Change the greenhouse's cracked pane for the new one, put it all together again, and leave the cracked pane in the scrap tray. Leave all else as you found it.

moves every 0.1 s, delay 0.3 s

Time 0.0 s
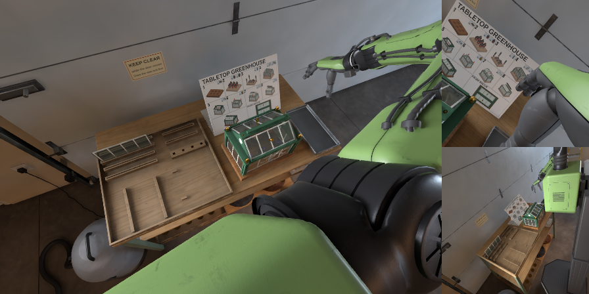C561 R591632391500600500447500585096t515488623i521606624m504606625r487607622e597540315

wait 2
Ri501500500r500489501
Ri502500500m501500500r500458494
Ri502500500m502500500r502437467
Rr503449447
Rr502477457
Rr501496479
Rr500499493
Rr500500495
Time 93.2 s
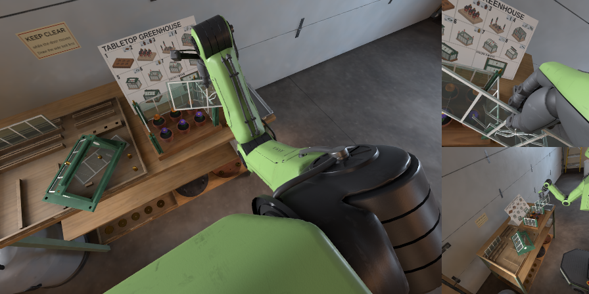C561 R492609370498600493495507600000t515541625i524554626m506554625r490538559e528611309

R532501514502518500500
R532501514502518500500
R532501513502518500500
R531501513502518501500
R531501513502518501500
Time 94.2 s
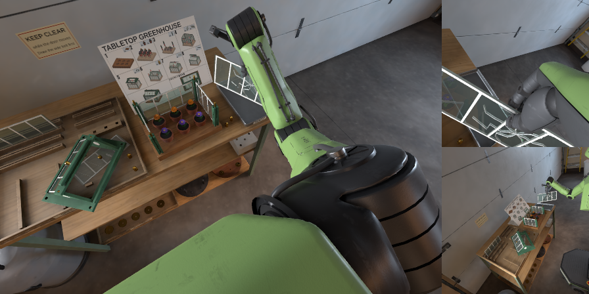C561 R524611385493600501558503581000t515541625i524554626m506554625r490538559e551604315

R525510510499518501500
R523513509497518502500
R519516508495517502500
R515519507494515502500
R510523504495511502500
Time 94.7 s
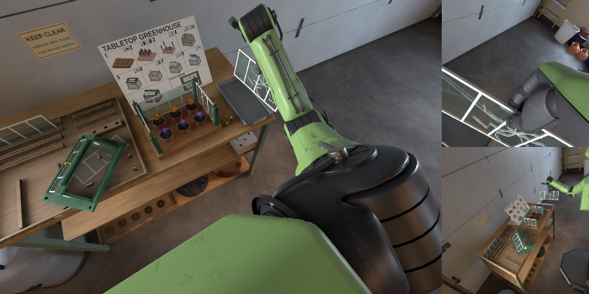C561 R537616391490599502582507557000t515541625i524554626m506554625r490538559e555600318

R505522502497507501500
R502514500
hold
hold
R500499499500500500500
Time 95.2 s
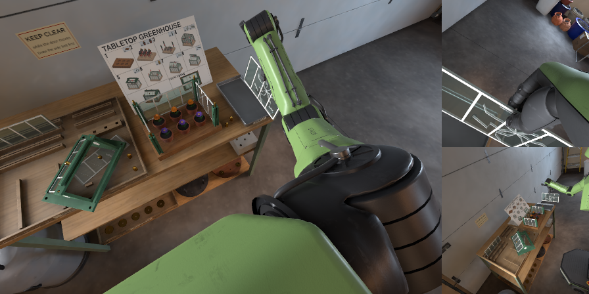C561 R542626393487599496590514541000t515541625i524554626m506554625r490538559e553599319

B501500498
B510500490
B525499476
B539499462
B545498457
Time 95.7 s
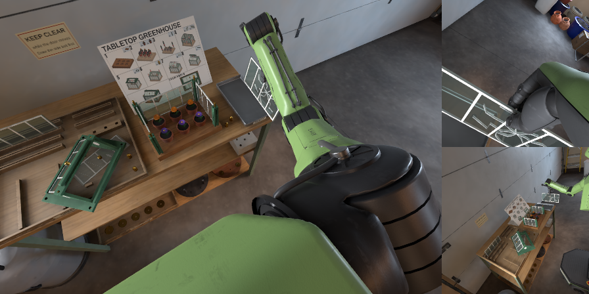C561 R542626393487599496590513541000t515541625i524554626m506554625r490538559e552599320

R499502503 B541499460
B529499472
B513500489
R501496495 B502500510
B498500532
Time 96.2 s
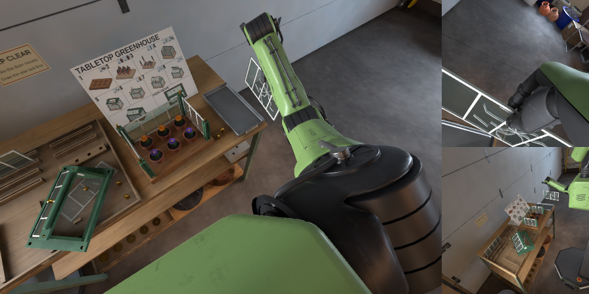C561 R543627392487599496590513541000t515541625i524554626m506554625r490538559e554599317

R497498500 B499500548
B500500556
R498501501 B500500555
B500500546
B500500529
